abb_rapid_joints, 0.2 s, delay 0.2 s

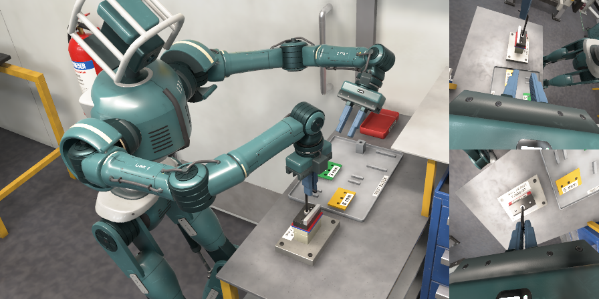R joints 96 8 -85 72 -87 97 83, 506 8 189, 0 0 -100, 33 94 0, 5. L joints 79 46 -62 69 -59 99 -69, 517 222 222, -19 -69 -70, -98 18 10, 24. Torso joints 411. Base. Camera 936 -938 1117, -46 65 -60, 86 49 -12
T_ROB_R: MoveAbsJ [95.6,7.7,-85.1,71.5,-86.6,97.1,83.4], vmax, fine, tool0;
T_ROB_R: g_MoveTo 5.2;
T_ROB_L: MoveAbsJ [79.0,46.0,-62.0,68.5,-58.8,98.7,-69.0], vmax, fine, tool0;
T_ROB_L: g_MoveTo 23.7;
Set_torso [411.2];
Set_base [0.0,0.0,0.0];

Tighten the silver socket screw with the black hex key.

T_ROB_R: MoveAbsJ [95.7,8.1,-85.3,71.8,-86.5,97.2,90.9], vmax, fine, tool0;
T_ROB_R: g_MoveTo 0.0;
T_ROB_L: MoveAbsJ [79.1,45.9,-62.0,68.4,-58.9,98.7,-69.0], vmax, fine, tool0;
Set_base [-0.1,0.1,0.0];
